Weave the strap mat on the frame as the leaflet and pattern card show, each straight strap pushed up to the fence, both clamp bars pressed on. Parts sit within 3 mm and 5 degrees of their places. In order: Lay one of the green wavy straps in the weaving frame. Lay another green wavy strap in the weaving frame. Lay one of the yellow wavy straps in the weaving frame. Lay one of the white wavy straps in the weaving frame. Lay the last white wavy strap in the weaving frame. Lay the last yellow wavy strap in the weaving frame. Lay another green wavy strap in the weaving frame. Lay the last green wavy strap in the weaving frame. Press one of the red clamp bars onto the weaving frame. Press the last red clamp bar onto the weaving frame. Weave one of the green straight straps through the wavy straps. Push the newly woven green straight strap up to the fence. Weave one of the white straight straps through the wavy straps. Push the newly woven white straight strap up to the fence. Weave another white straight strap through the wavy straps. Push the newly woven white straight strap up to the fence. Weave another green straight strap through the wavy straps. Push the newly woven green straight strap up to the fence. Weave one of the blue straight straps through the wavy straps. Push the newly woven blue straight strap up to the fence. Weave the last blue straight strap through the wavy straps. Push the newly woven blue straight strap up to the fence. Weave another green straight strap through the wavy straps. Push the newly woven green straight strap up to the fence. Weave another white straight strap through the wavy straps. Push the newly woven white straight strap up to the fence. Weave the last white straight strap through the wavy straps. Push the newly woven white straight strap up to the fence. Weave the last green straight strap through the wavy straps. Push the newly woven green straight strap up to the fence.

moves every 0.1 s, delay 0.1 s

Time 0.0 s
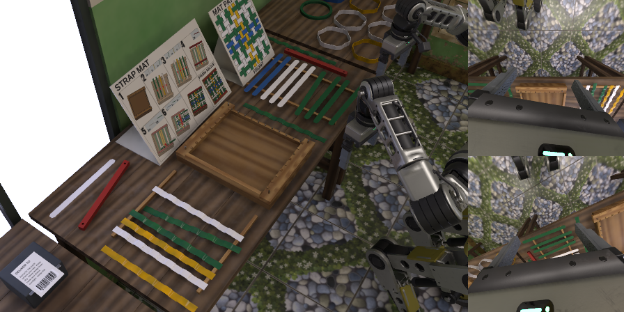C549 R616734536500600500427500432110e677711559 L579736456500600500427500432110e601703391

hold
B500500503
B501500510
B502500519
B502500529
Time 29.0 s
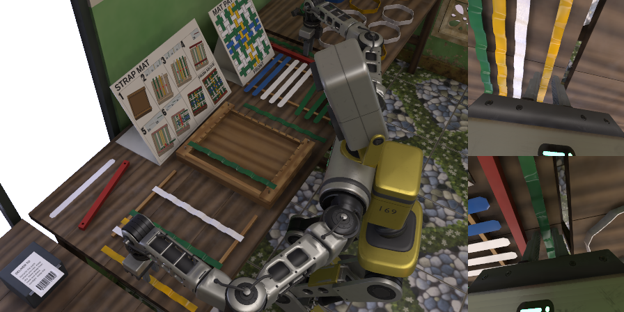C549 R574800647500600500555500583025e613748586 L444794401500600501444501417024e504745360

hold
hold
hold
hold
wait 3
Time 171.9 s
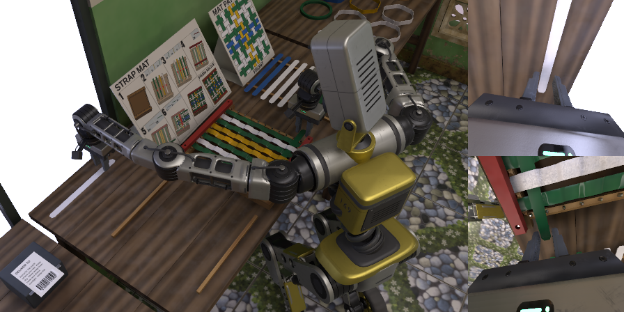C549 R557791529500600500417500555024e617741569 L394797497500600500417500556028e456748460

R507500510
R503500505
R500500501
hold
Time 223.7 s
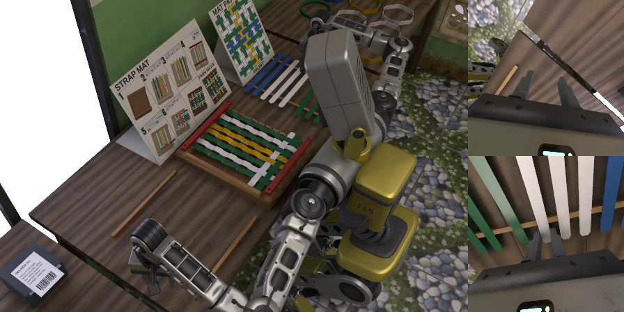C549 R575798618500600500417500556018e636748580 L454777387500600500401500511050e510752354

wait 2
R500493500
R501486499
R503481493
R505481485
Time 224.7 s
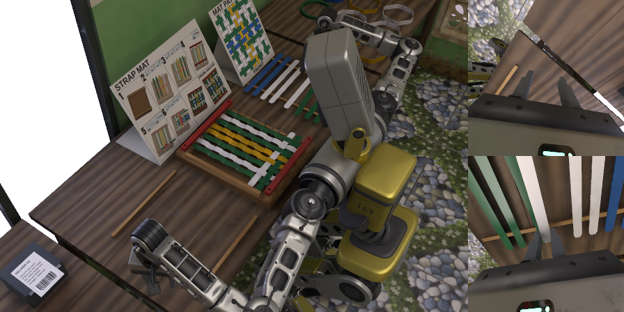C549 R579789606500600500417500556018e642748577 L454777387500600500401500511050e510752354

R507498461
R503498460
R496500465
R490501472
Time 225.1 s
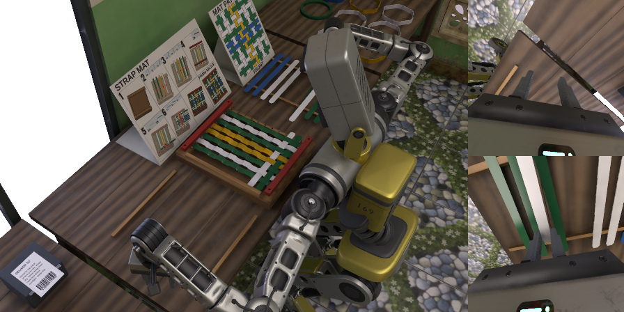C549 R581788589500600500417500556018e650748572 L454777387500600500401500511050e510752354

R487502480
R488502485
R493501491
hold
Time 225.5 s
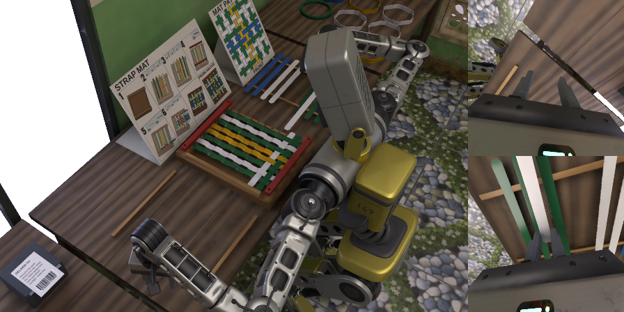C549 R577789582500600500417500556018e647748574 L454777387500600500401500511050e510752354

hold
hold
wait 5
R498501498
R496502495
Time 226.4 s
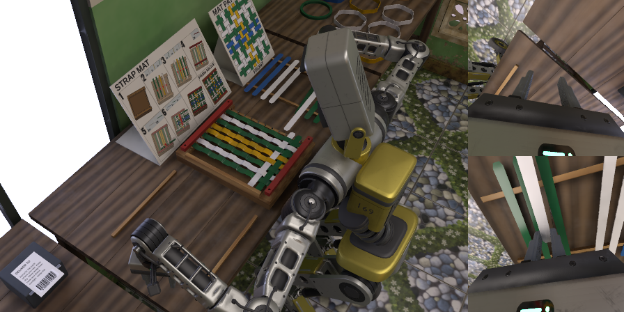C549 R576789581500600500417500556018e647748574 L454777387500600500401500511050e510752354

R496503494500501500500
R496502495
R497502497
hold
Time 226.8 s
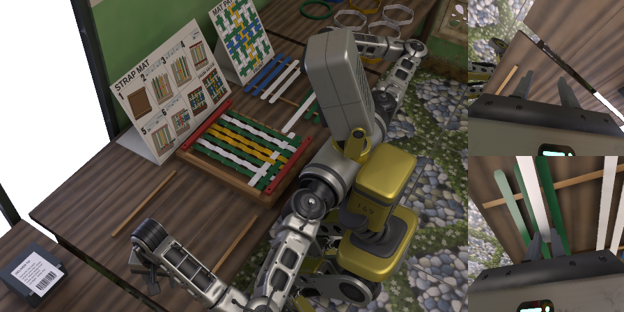C549 R575790579500600500418500557018e646748575 L454777387500600500401500511050e510752354

R500501499
hold
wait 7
R499500499
R498500497
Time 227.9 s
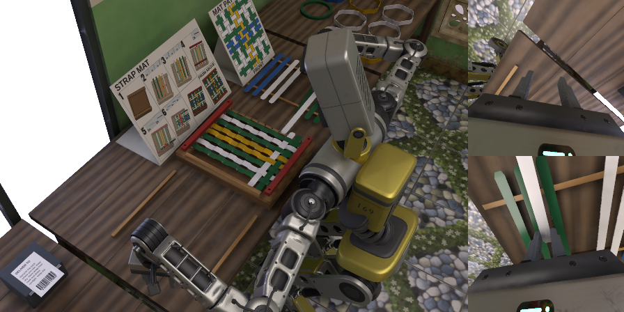C549 R574790578500600500418500557018e645748575 L454777387500600500401500511050e510752354

R497499495501500500500
R497499495
R497500496
R498500495
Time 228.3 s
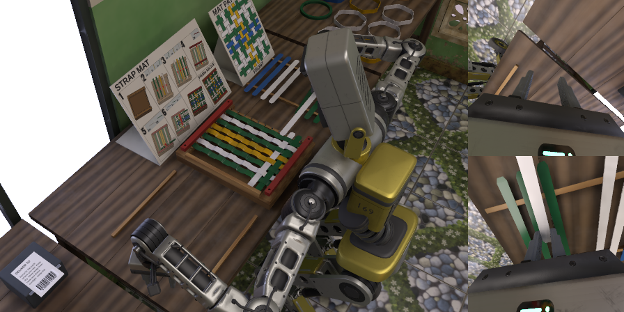C549 R573790576500600501418500557018e644748576 L454777387500600500401500511050e510752354

R497500495
R497500495
R497501496
R497501496
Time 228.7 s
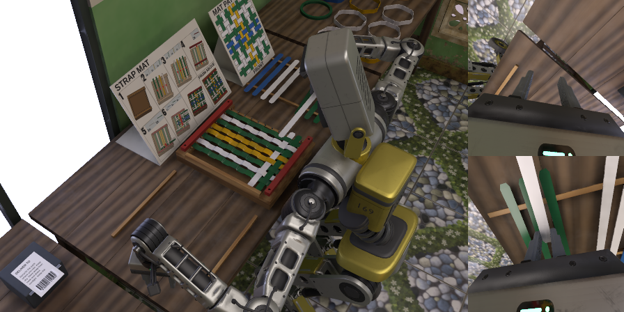C549 R572790574500600501418500557018e643748576 L454777387500600500401500511050e510752354

R497501496
R497501495
R497501495
R497500496
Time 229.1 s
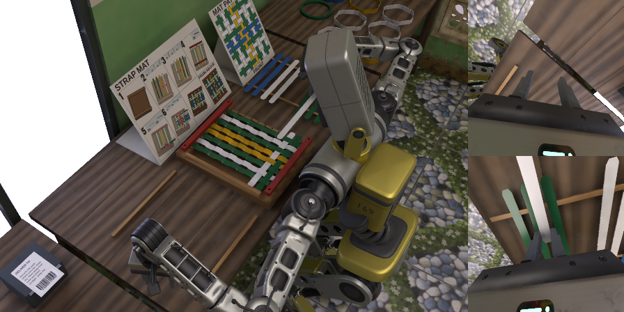C549 R571791572500600500418500557018e642748577 L454777387500600500401500511050e510752354

R497500496
R497500495
R497500495
R497500495
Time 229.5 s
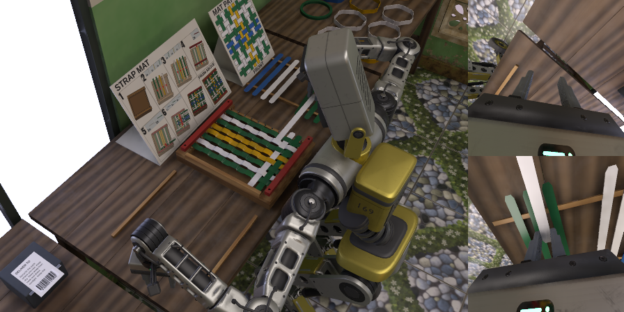C549 R569791570500600501418500557018e640748578 L454777387500600500401500511050e510752354

R497500495
R497500495
R496500496
R496500496
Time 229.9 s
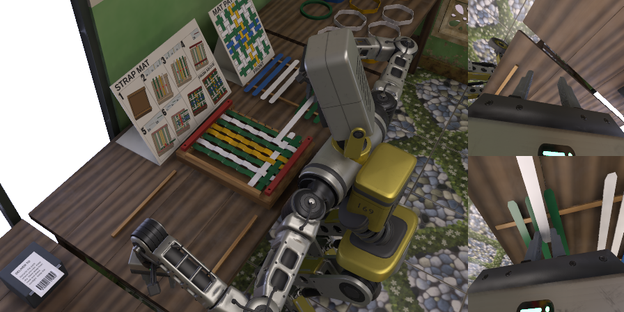C549 R568791568500600501418500557018e639748579 L454777387500600500401500511050e510752354

R497500495
R497500495
R497500495e496496502 Le500500499
R497500496
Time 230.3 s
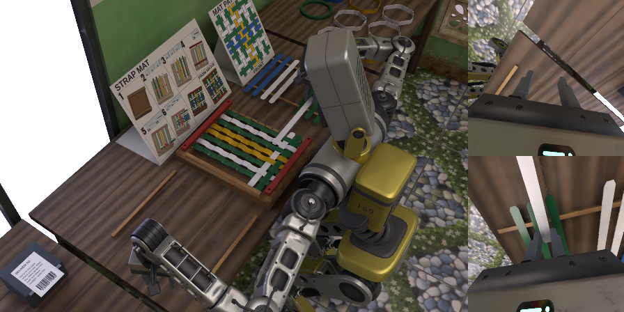C549 R567791566500600501418500557018e637748580 L454777387500600500401500511050e510752354

R497500496
R497500495
R496500495
R496500495
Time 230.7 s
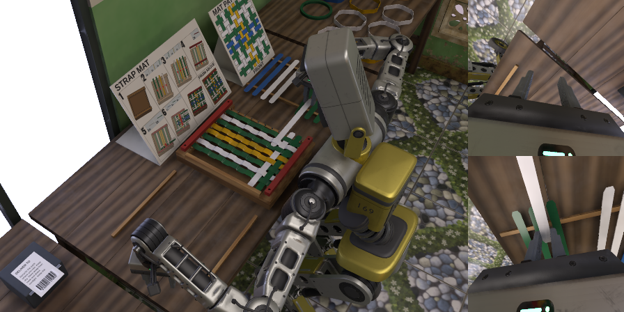C549 R565791564500600501418500557018e635747580 L454777387500600500401500511050e510752354

R496500496
R497500496
R497500495
R497499495
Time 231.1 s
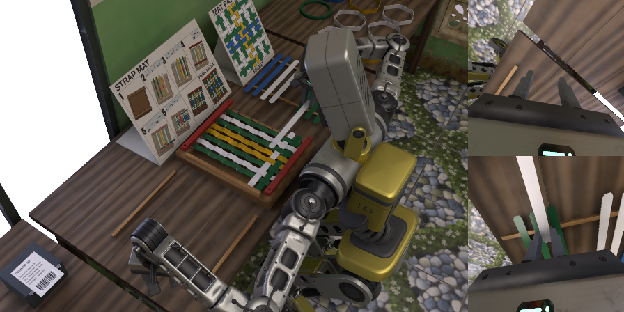C549 R564791562500600501418500557018e632746581 L454777387500600500401500511050e510752354

R496499496
R496500496
R497500495
R497500495
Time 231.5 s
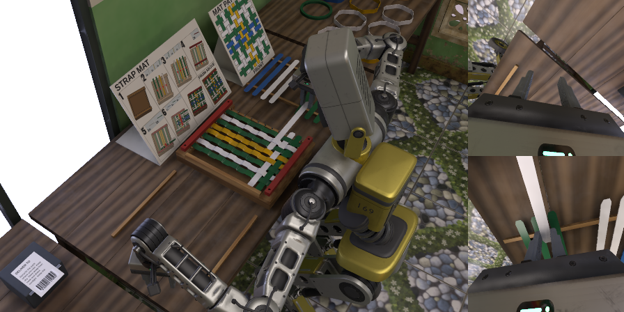C549 R562791560500600501418500557018e630746582 L454777387500600500401500511050e510752354

R497500495
R497500495
R496500495
R496500495
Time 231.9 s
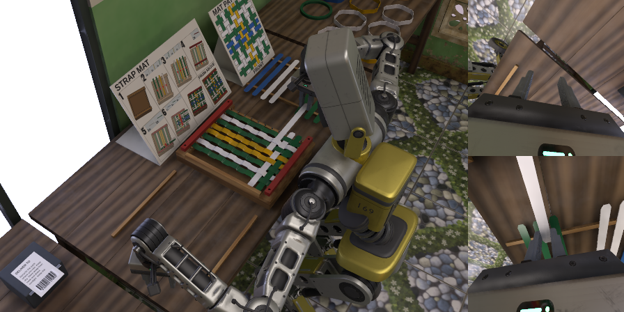C549 R561791558500600501418500557018e628746583 L454777387500600500401500511050e510752354

R497500496
R497500495
R497500495
R497500495
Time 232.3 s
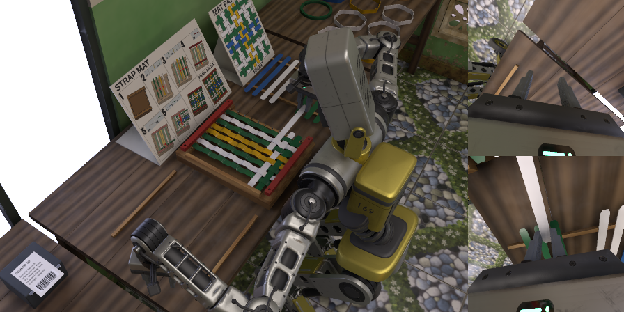C549 R559791556500600501418500557018e625746584 L454777387500600500401500511050e510752354

R497500495
R497500495
R497500495
R497500495
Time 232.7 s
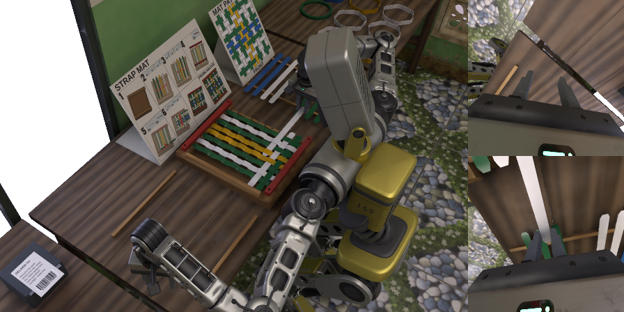C549 R558791554500600501418500557018e623746584 L454777387500600500401500511050e510752354

R497500495
R497500495e495496501
R497500495
R496500496
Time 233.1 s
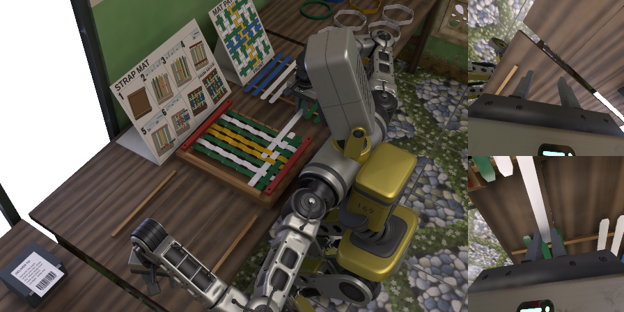C549 R557791551500600501418500557018e620745585 L454777387500600500401500511050e510752354

R497500496
R497500496
R497500495
R497500495
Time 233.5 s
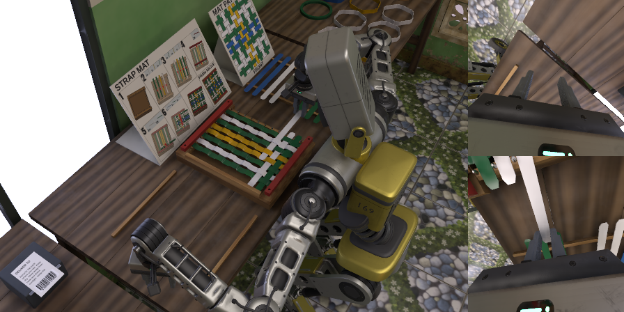C549 R555791550500600501418500557018e617745585 L454777387500600500401500511050e510752353

R497500495
R497499495
R497499495
R496500495
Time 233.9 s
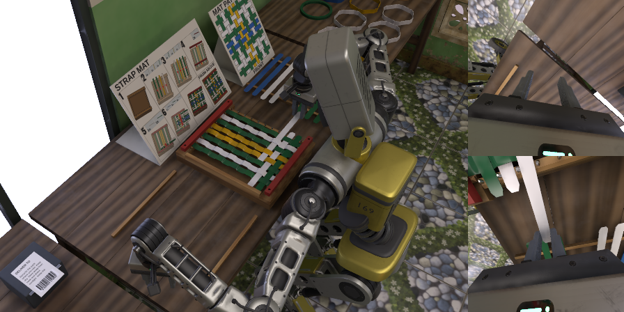C549 R554790548500600501418500557018e615744586 L454777387500600500401500511050e510752353

R496500495
R497500496
R497500496
R496500496
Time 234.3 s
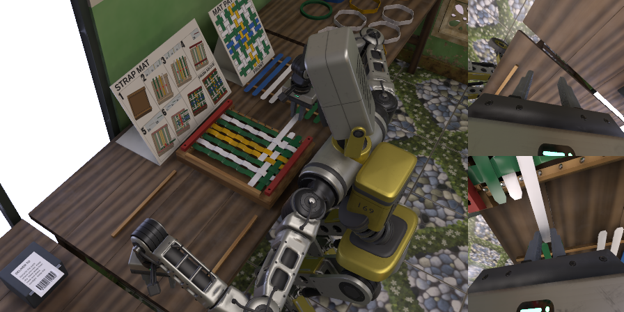C549 R553790545500600501418500557018e612744586 L454777387500600500401500511050e510752353

R496500496
R497500495
R497500495
R496500496
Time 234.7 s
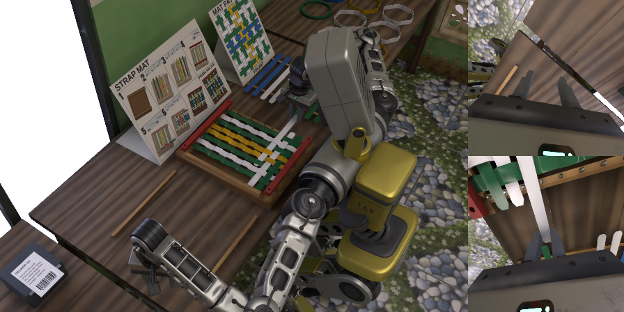C549 R551790543500600501418500557018e609744586 L454777387500600500401500511050e510752353

R496500496
R497500495
R497500495
R497500496
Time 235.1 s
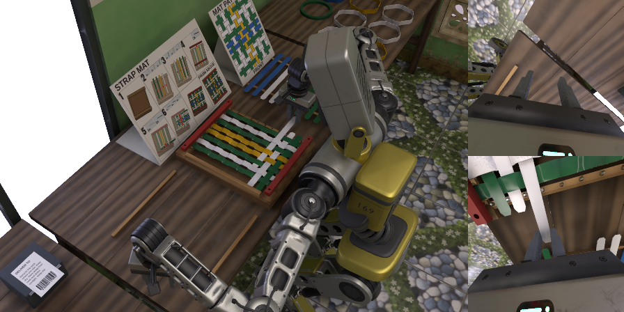C549 R550790541500600501418500557018e606744586 L454777387500600500401500511050e510752353

R497500496
R497500495
R497500495e494496499
R497500496
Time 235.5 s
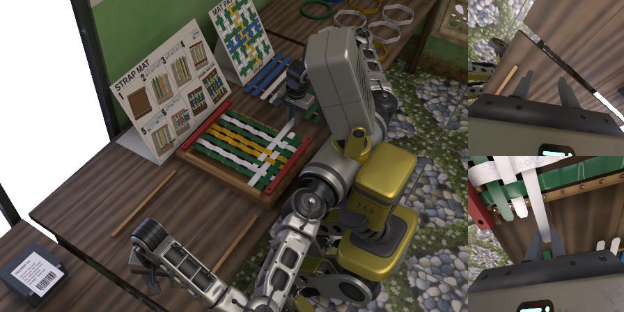C549 R548790539500600501418500557018e603744586 L454777387500600500401500511050e510752353

R497500496
R497500495
R496500495
R496500495
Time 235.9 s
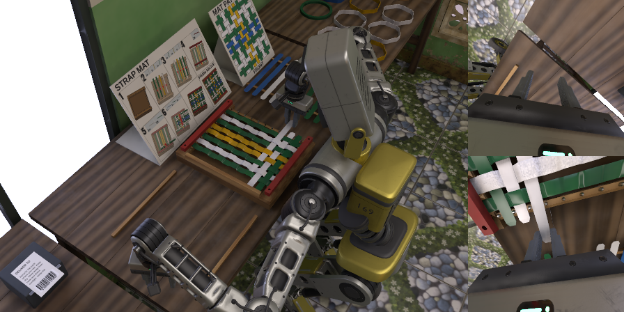C549 R547790537500600501418500557018e600742586 L454777387500600500401500511050e510753354

R497500495
R497500495
R497500495
R497500495
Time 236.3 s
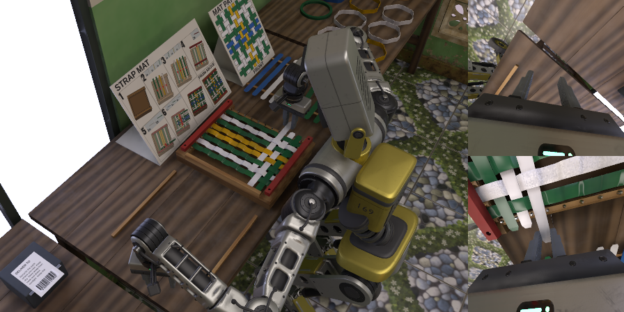C549 R545790535500600501418500557018e597742585 L454777387500600500401500511050e510753354

hold
hold
hold
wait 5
R500500500500500500515
